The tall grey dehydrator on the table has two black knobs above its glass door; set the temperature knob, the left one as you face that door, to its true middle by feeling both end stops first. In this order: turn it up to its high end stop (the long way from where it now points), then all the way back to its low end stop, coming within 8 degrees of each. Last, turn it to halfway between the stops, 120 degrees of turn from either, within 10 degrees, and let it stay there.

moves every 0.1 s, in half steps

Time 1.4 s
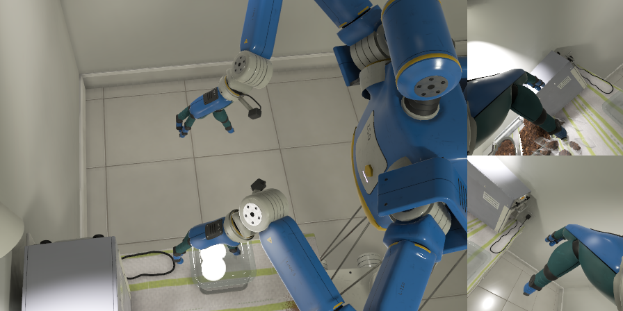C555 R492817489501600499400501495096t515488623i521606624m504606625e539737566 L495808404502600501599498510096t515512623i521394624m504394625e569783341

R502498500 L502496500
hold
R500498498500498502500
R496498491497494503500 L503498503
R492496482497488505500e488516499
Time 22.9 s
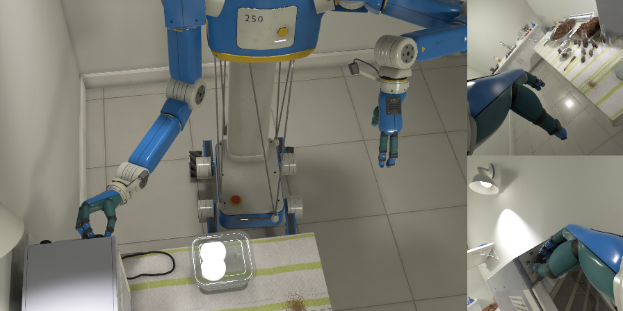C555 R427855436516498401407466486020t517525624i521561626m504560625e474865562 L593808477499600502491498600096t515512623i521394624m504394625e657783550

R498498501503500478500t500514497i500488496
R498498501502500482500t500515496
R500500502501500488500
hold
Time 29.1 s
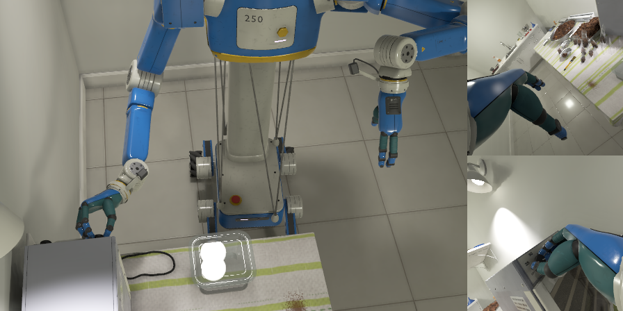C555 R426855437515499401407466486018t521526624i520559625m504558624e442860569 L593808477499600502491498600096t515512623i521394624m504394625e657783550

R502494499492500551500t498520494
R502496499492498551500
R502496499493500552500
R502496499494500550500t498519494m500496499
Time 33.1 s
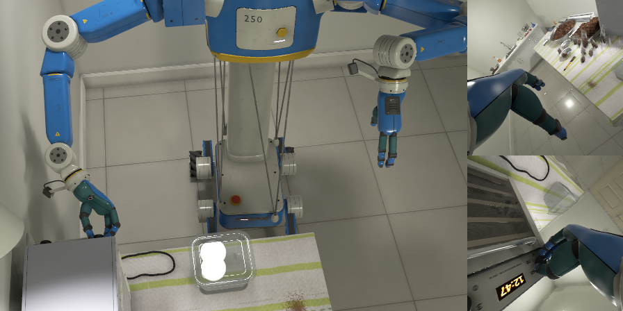C555 R427856437513501401586550512018t514526624i520558625m504560625e398808557 L593808477500600502491498600096t515512623i521394624m504394625e657783550

hold
hold
R502494499499502506500
R502494499497502512500
R502494499498500516500
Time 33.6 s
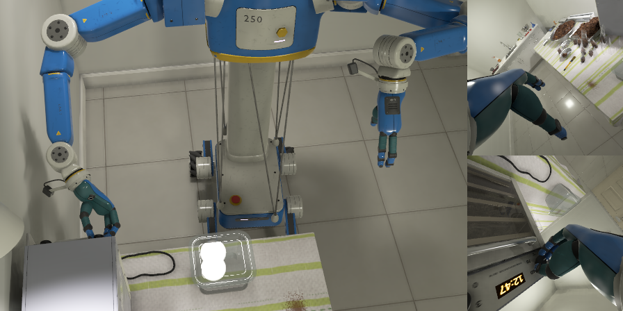C555 R427856437513501401584553511018t514526624i520558625m504560625e398807557 L593808477500600502491498600096t515512623i521394624m504394625e657783550

R502494499498500518500
R502494499498500518500
R502494499498500516500
R503494497497500512500
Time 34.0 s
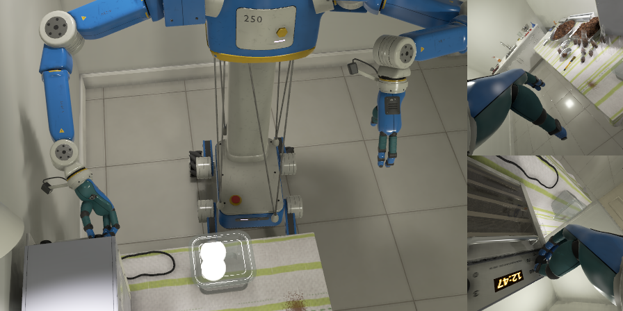C555 R427856437513501401577563511018t514526624i520558625m504560625e397804557 L593808477500600502491498600096t515512623i521394624m504394625e657783550

R503494497498500510500
R504492499498500510500
R504492499500500510500
R505492497500500510500
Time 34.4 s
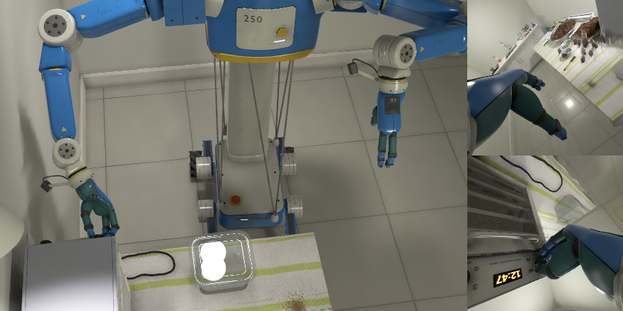C555 R427856437513501401572569510018t514526624i520558625m504560625e397802556 L593808477500600502491498600096t515512623i521394624m504394625e657783550

R505492497498500510500
R504494499498500510500
R504494499498500510500t502519495i500487495m501494498
R505494497498500510500
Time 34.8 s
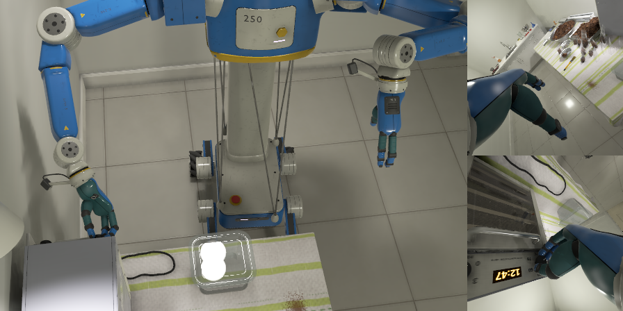C555 R427856437513501401567573509018t514526624i520558625m504560625e396800556 L592808477500600502491498600096t515512623i521394624m504394625e657783550

R505494497498500510500
R504494499498500510500
R504494499500500510500
R504494499499500512500
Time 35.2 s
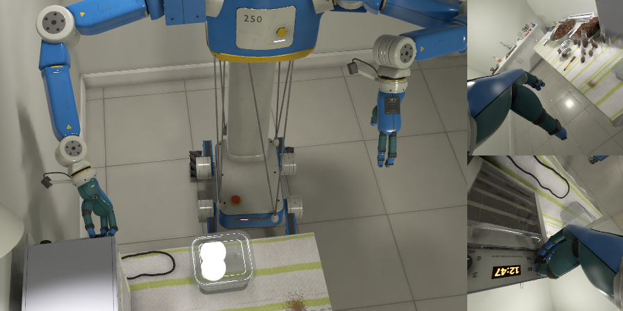C555 R427856437513501401562578509018t515526624i521558625m504560625e396798555 L593808477500600502491498600096t515512623i521394624m504394625e657783550

R504494499498500510500
R504494499498500510500
R502494499498500510500
R502494499500500510500
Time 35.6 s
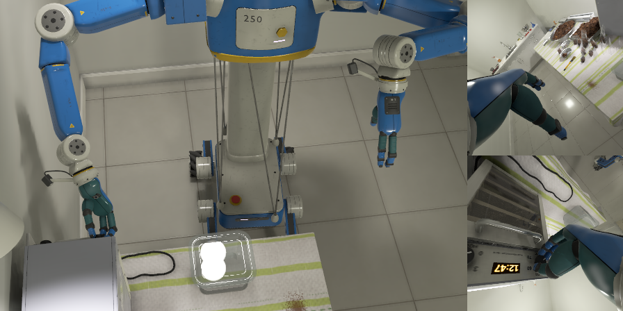C555 R427856437513500401556582508018t516526624i521559625m504559625e396795554 L593808477500600502491498600096t515512623i521394624m504394625e657783550

R502494499500500510500
R502494499497500512500
R502494499498500510500
R502496499498500508500
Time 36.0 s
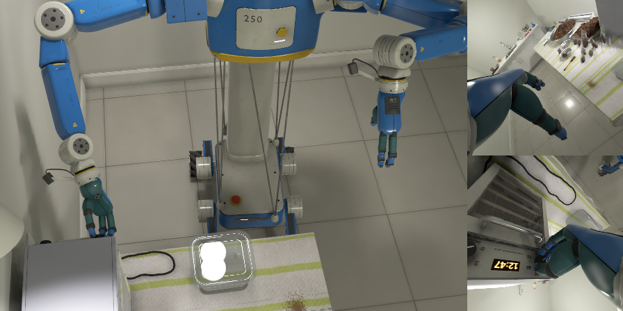C555 R427856437513500401551586507018t517526624i521559625m504559625e396793553 L593808477500600502491498600096t515512623i521394624m504394625e657783550

hold
R503496497499500504500
R503496497499500504500t497519495i499486495
R503494497499500506500
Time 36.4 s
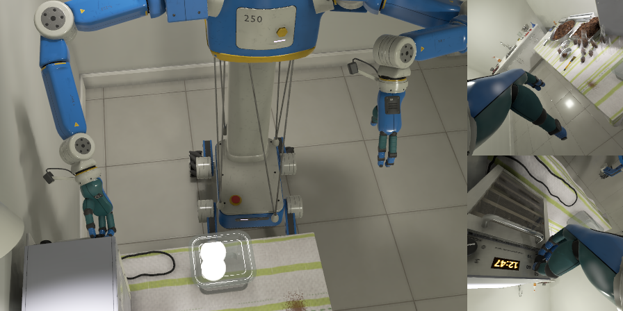C555 R427856437513500401548587506018t518526624i521559625m504559625e396792553 L593808477500600502491498600096t515512623i521394624m504394625e657783550

hold
R502498500500500500500
hold
hold
